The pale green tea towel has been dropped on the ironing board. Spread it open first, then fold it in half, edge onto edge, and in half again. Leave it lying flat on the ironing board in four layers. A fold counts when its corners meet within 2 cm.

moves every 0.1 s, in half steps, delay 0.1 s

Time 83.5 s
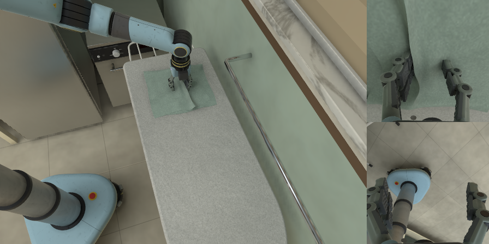C561 R443651186501600501453501412104e376620221 L508692394500600500403500475041e432609396

L485510497500500500490
L485510497500500500490
L487510498500500500490
L489510497500500500490
L493510500500500500490
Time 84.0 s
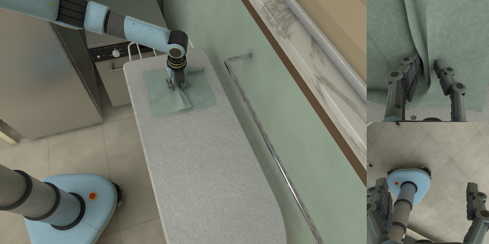C561 R443651186501600501453501412104e376620221 L505692393500600500403500475018e429609398

L496510500500500500492
L498510501500500500495
hold
hold
hold
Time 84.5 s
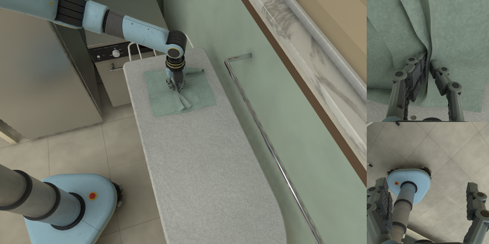C561 R443651186501600501453501412104e376620221 L504692393501600500403501476004e429609399

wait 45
L504506502500498500509
L509502504500498500521
L514502504
L514504504501500502522
L514504504
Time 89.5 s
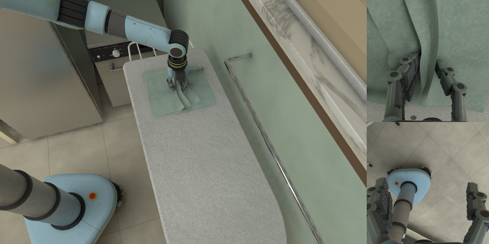C561 R443651187500600500453501412104e376620221 L506692394500600500403500475030e431608397

L514504504500500500518
L514504504
L514506504500500500518
L512506505
L514506504500500500518
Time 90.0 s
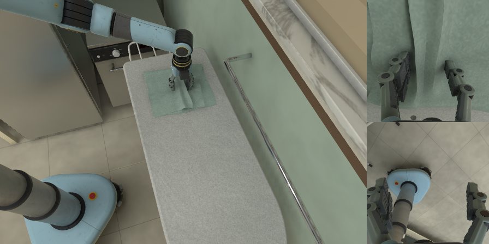C561 R443651187501600500453501412104e376620221 L510692395500600500403500475060e435608393

L515506505
L515508505502500499519
L512508505
L512508505500500500510
L506506503
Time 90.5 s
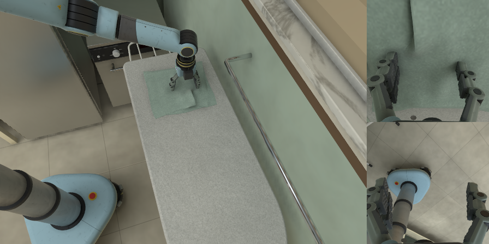C561 R443651187500600500453501412104e376620221 L514693396500600500403500475088e439607390

L503504501
L501488502
L501470502
L499448503
L493438504
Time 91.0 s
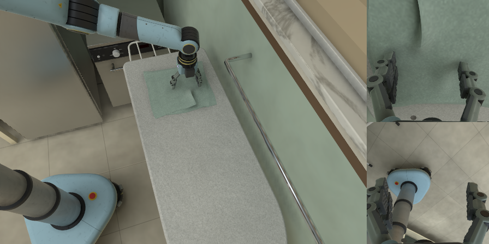C561 R444651187500600501453501412104e376620221 L514687396500600500403500475088e438606393

L485440511
L480448517
L480458517
L481468516
L488482507
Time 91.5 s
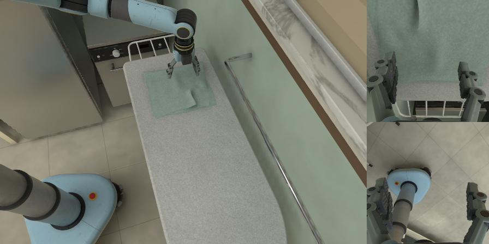C561 R443651187500600501453501412104e376620221 L510675400500600500403500475088e432600405

L495492503
hold
hold
L512508477500500500486
L525516451500500500468
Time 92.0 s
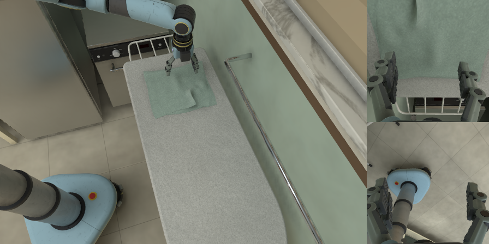C561 R443651187500600500453501412104e376620221 L510675399500600500403500475087e432600405

L537524429
L545526423500500500470
L544530421
L537532429
L525540451
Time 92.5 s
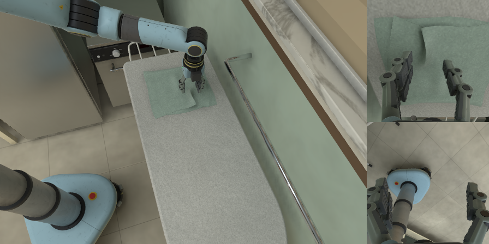C561 R443651187500600500453501412104e376620221 L520682380499600499403499475048e442608385

L513548474
L505546493
L502536499
L500520500
L501508502502500499508
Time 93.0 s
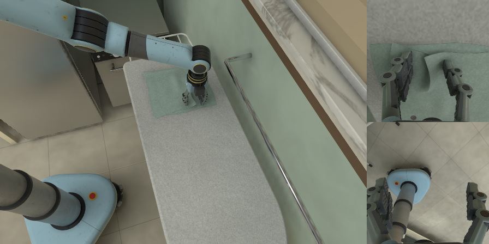C561 R443651187500600500453501412104e376620221 L522691377500600499403500475048e447608376

L502506503
L507506505500500500517
L510506506
L512506505500500500516
L512506505
